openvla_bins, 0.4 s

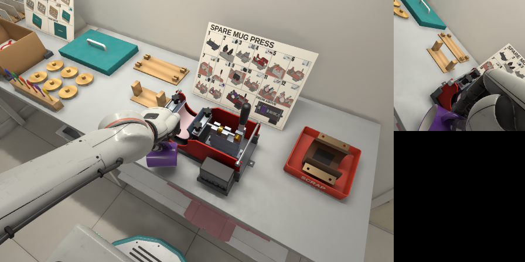R -118 42 703, 8 55 83, 11 -83 54, 0, tips 21 58 176, 34 70 178, 9 71 177, -14 60 80, -31 60 72. Base. Camera 730, -2 -58 -81

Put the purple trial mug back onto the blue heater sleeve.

128 126 123 129 89 74 0 128 128 128 128 128 128 128 128 128 128 128 128 128 128 128 128 128 128
